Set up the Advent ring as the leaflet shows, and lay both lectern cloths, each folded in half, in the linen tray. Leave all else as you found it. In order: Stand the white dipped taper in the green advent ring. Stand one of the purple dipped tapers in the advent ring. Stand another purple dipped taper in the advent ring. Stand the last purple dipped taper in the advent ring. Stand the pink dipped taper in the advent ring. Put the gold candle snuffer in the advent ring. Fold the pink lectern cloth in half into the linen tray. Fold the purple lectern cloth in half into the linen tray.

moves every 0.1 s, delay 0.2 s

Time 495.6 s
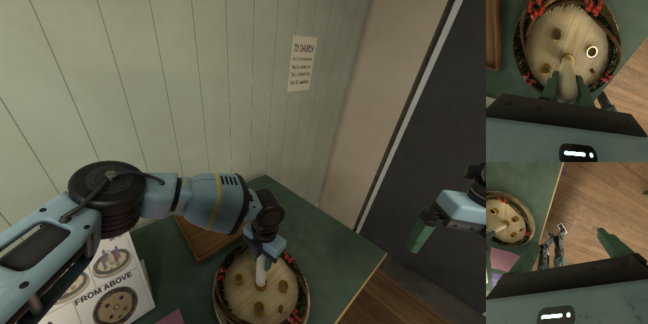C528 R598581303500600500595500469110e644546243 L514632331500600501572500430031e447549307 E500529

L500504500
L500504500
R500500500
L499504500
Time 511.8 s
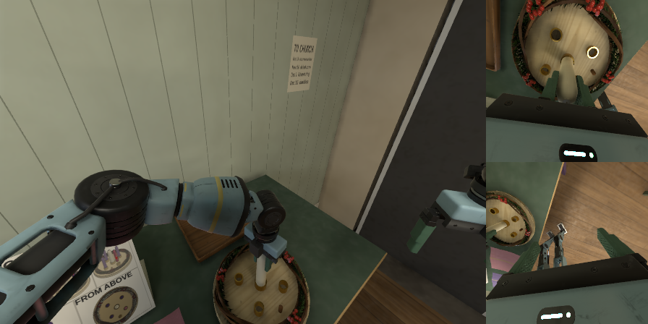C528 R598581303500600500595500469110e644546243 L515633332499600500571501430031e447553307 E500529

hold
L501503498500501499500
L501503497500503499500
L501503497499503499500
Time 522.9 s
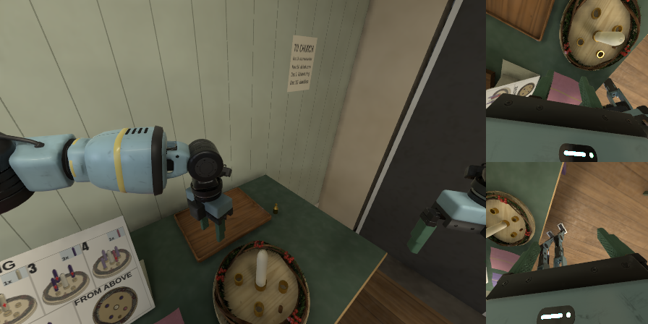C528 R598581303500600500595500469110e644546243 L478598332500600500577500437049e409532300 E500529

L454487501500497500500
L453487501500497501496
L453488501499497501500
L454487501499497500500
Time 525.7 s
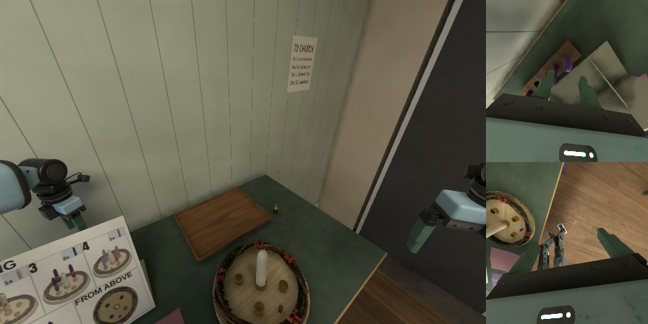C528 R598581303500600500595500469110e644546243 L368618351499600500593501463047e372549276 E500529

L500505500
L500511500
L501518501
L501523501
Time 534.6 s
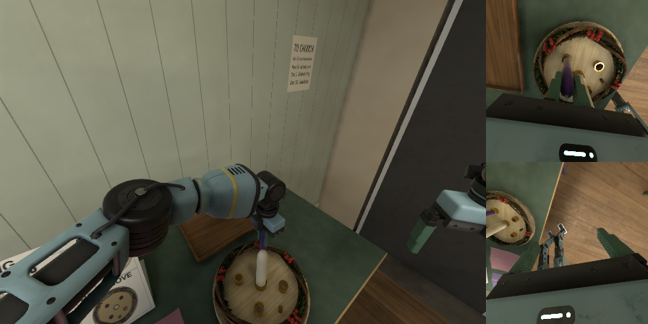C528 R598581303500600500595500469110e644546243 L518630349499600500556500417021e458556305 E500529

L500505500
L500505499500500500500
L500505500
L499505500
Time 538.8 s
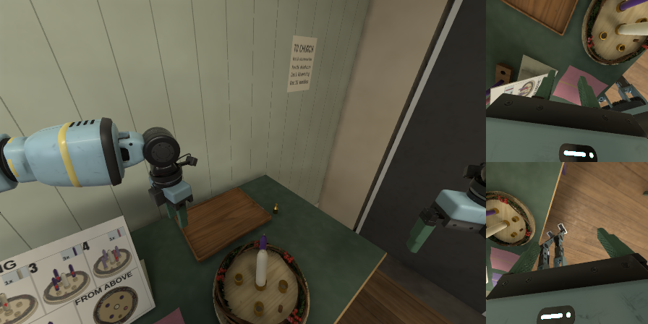C528 R598581303500600500595500469110e644546243 L454594337500600501577501436044e392532291 E500529

L450488492500494501500e471502472
L450491496499494500500e475504473
R500499500 L449494501499494500500e480505476
L448499505500495501500e483507480
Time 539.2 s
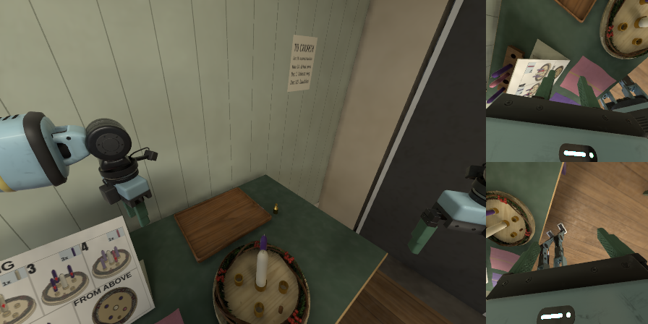C528 R598581302500600500595500469110e644546243 L432588333499600501583501444044e377532278 E500529

L447501507500495501500e485508482
L447500506500495500500e487507484
L448498506500496500500
L448501506500495501500
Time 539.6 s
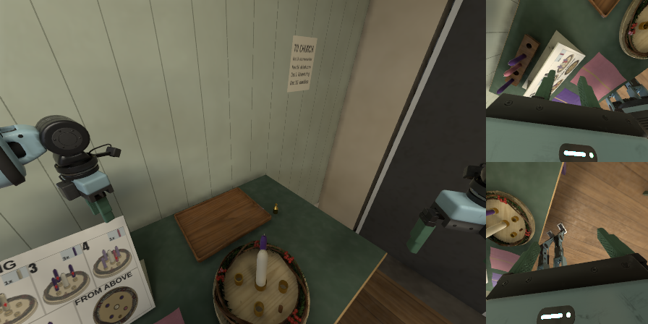C528 R598581303500600500595500469110e644546243 L408587335499600500587501451044e369535269 E500529

L450500507500495501500
L449500507500495500500
L449502506500495500500e498501496
L454509506500496501500
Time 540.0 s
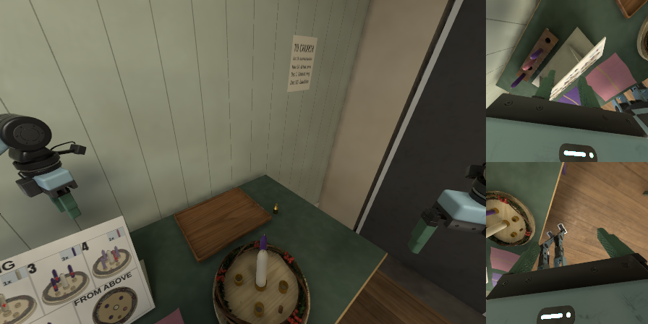C528 R598580303500600500595500469110e644546243 L386586337500600500591500458044e365538264 E500529

L459518507
L467532507500499501500
L474542507
L483548505
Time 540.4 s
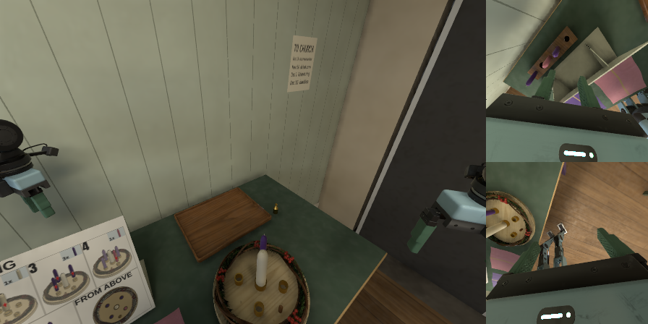C528 R598581303500600500595500469110e644546243 L365590340500600500593500463044e365540264 E500529

L492550502e501514504
L497552500e501514504
L499549500e502516505
L500540500e503515505
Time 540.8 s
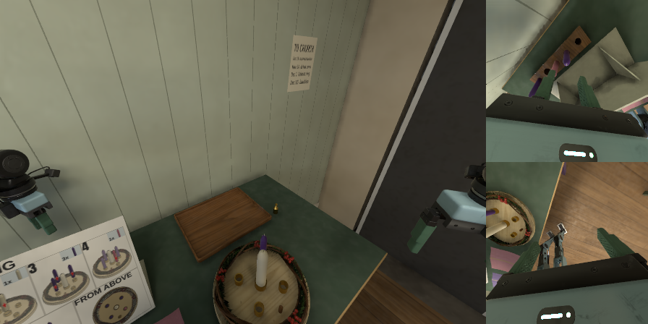C528 R598581303500600500595500469110e644546243 L357611342499600499593501463044e366546266 E500529

L501530501e503511504
L501526501e503509505
L501525500e503510505
L500523501e504510505
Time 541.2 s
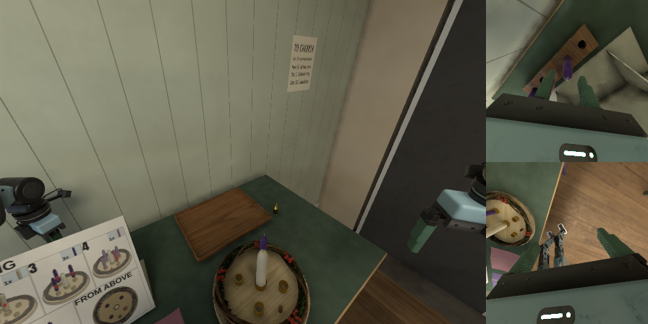C528 R598580303500600500595500469110e644546243 L356629343499600500593501463044e367553269 E500529

L500522501
L500515500
L500505500
hold
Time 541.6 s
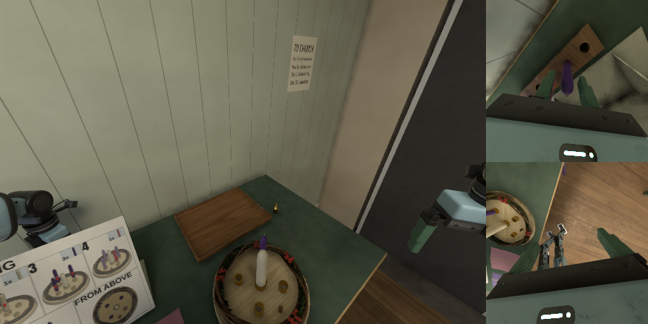C528 R598580303500600500595500469110e644546243 L356639343499600500593501463044e369557272 E500529

hold
L500500500500500500460
L500500500500500500460
L500500500500500500460
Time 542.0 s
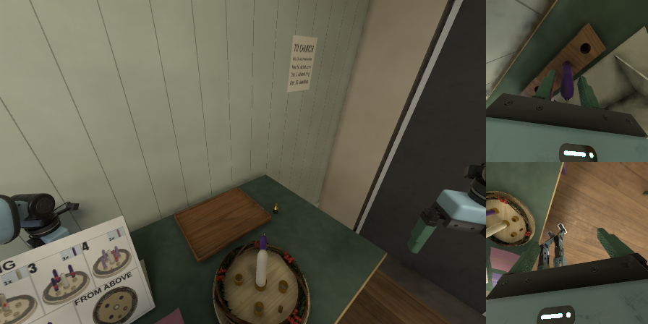C528 R598581303500600500595500469110e644546243 L356641343499600500593501463044e369558272 E500529

hold
hold
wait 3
L500491500
L500483500
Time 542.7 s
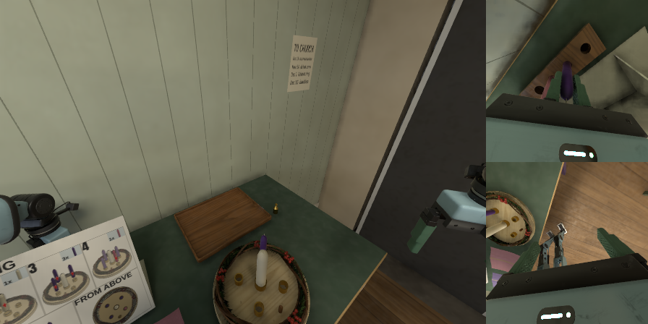C528 R598581303500600500595500469110e644546243 L356641343499600500593501463021e369558272 E500529

L500480500
L500480500
L500480501
L500478500
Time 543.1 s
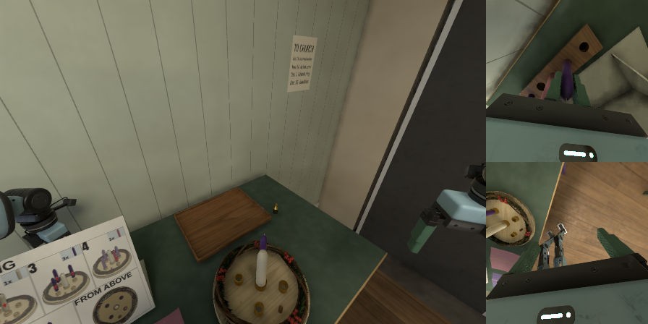C528 R598581303500600500595500469110e644546243 L356635343499600500593501463021e368555270 E500529

L500466500
L500453500e497481494
L500447500e498478495
L501447500e500481497
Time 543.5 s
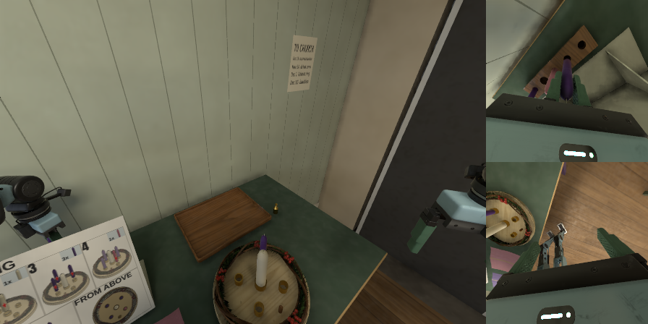C528 R598581303500600500595500469110e644546243 L356623343499600500593501463021e366551268 E500529

L500448500e501483498
L500446501e503482500
L500450499e504483502
L501447499e505481502
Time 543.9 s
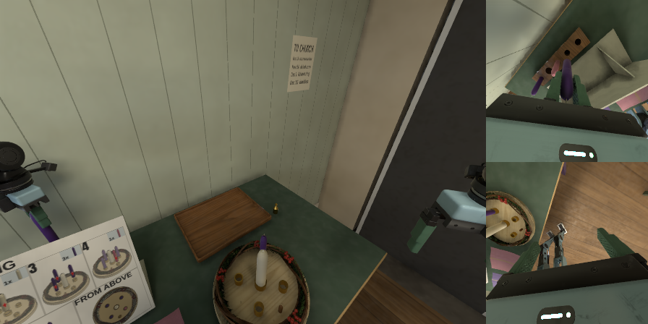C528 R598580303500600500595500469110e644546243 L356599343499600501593501463021e366542266 E500529

L509453498e505483502
L518458497500501500500e504484500
L531467495500503500500e502488497
L542474493500504500500e501490495
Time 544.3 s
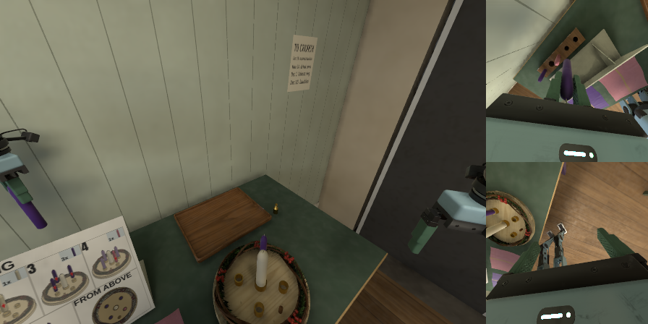C528 R598580302500600500595500469110e644546243 L358577342499600500593501464021e368534266 E500529

L547485493499504500500e501493497
L550492494499504499500e502495500
L552498495499505499500e503497503
L553498496500505499500e505495505
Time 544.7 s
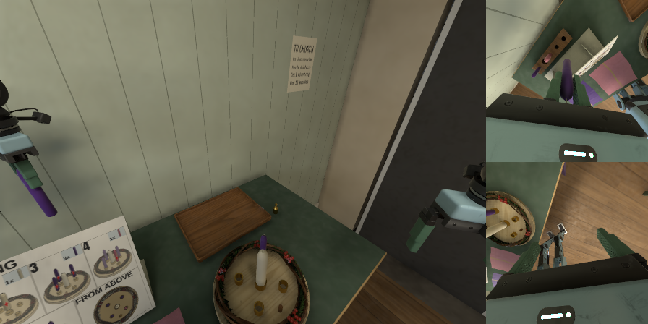C528 R598581303500600500595500469110e644546243 L375565340498600501591502459021e368530266 E500529

L553502495500504499500e507496509
L553500496500504499500e509494511
L554500496500505500500e512492513
L553503496499505500500e515493516
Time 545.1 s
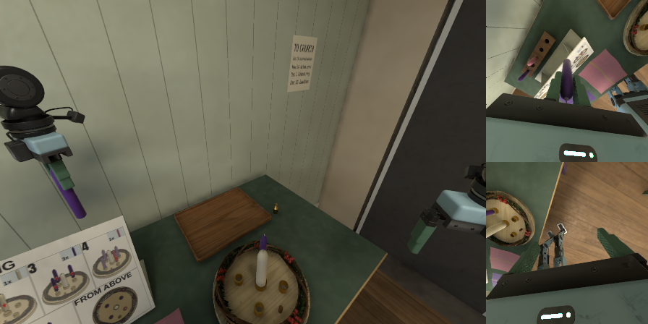C528 R598581303500600500595500469110e644546243 L398565337499600500588501452021e370528268 E500529

L552503497500505499500e516493515
L550512498500504499500e517496518
L549520499500504500500e518499520
L548522499500504500500e519501521
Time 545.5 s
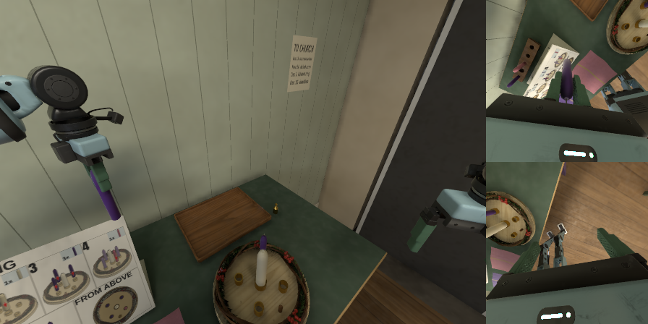C528 R598581303500600500595500469110e644546243 L421566336499600500584501446021e377525275 E500529

L547521499500504499500e521501520
L547523499500504499500e524503521
L548522500500504499500e527502522
L548523500500503500500e530504523
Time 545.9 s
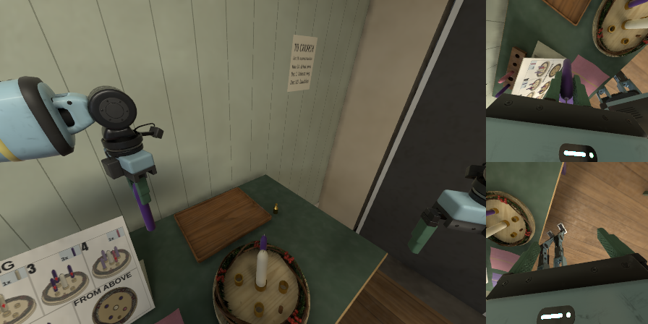C528 R598580303500600500595500469110e644546243 L443575334499600500581501441021e386524283 E500529

L547524500500503500500e532506522
L548520500501504499500e534504519
L547522500500504500500
L546524500500504500500
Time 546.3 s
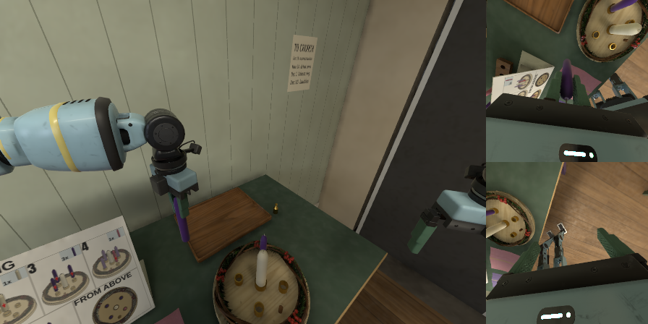C528 R598580303500600500595500469110e644546243 L464585334499600500578501437021e399526293 E500529

L544526500501504499500
L541530499500503499500
L535536499500502500500e532516512
L528541499501502500500e528518509
